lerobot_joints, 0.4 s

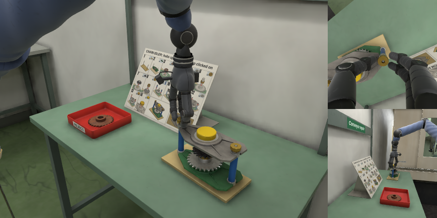R joints 38 128 -51 128 -66 18 86, 295 -717 155, 0 0 -100, 95 32 0, 32, tips 0 -28 176, 15 26 178, -15 27 178. Torso joints 588. Base. Camera -477 -731 562, 90 8 -44, 9 -100 0
{"j1.pos": 37.6, "j2.pos": 128.3, "j3.pos": -51.4, "j4.pos": 128.4, "j5.pos": -66.0, "j6.pos": 18.3, "j7.pos": 86.5, "grip.pos": 21, "thumb_x.pos": 0.0, "thumb_y.pos": -27.8, "thumb_z.pos": 176.0, "index_x.pos": 15.2, "index_y.pos": 26.3, "index_z.pos": 177.9, "middle_x.pos": -15.2, "middle_y.pos": 27.0, "middle_z.pos": 178.1, "t1.pos": 588.0, "forward.pos": 0.0, "left.pos": 0.0, "turn_left.pos": 0.0}

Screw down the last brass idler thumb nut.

{"j1.pos": 35.4, "j2.pos": 129.7, "j3.pos": -51.5, "j4.pos": 128.3, "j5.pos": -63.0, "j6.pos": 18.9, "j7.pos": 42.6, "grip.pos": 21, "thumb_x.pos": 0.0, "thumb_y.pos": -28.0, "thumb_z.pos": 177.0, "index_x.pos": 15.2, "index_y.pos": 26.5, "index_z.pos": 177.8, "middle_x.pos": -15.2, "middle_y.pos": 27.2, "middle_z.pos": 178.1, "t1.pos": 588.0, "forward.pos": 0.0, "left.pos": 0.0, "turn_left.pos": 0.0}
